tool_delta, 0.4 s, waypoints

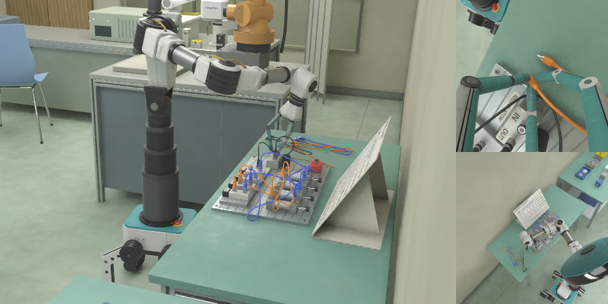R 196 745 1998, -33 94 9, 90 34 -25, 7, tips 0 -9 199, 9 5 199, -9 5 199. Base. Camera 787, 1 36 93, 100 -3 0

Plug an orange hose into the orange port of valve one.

R502483455496499500493t500502499i495497498m504498499 B500500500
